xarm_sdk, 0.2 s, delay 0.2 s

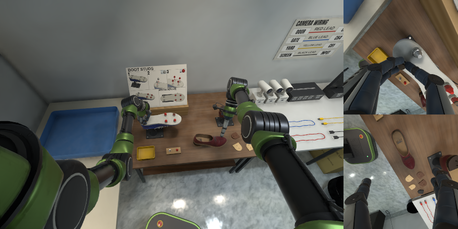R 674 -115 1064, 0 0 -100, 100 0 0, 126, tips 0 -75 146, 12 74 147, -12 74 147. L 628 355 963, -4 1 -100, 92 -40 -4, 4, tips 0 17 145, 12 -1 145, -12 -9 146. Base. Camera 110 23 1817, 58 17 -80, 28 -96 0
right.set_servo_cartesian([674.2, -115.0, 1064.1, -179.8, 0.1, 90.0])
right.set_gripper_position(850)
right.move_thumb(0.0, -74.8, 145.6)
right.move_index(11.5, 73.6, 146.7)
right.move_middle(-11.5, 73.6, 146.7)
left.set_servo_cartesian([627.6, 354.7, 962.6, -177.6, 0.3, 66.4])
left.set_gripper_position(29)
left.move_thumb(0.0, 16.6, 144.7)
left.move_index(11.5, -1.2, 144.5)
left.move_middle(-11.5, -8.6, 146.0)
base.move(0.0, 0.0, 0.0)

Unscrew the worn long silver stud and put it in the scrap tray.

right.set_servo_cartesian([673.6, -115.1, 1064.4, -179.8, 0.1, 90.0])
left.set_servo_cartesian([627.6, 353.2, 964.2, -178.8, 0.1, 72.5])
left.set_gripper_position(0)
left.move_thumb(0.0, 3.7, 139.8)
left.move_index(11.5, -2.7, 145.2)
left.move_middle(-11.5, 2.2, 141.2)
base.move(0.1, 0.0, 0.0)
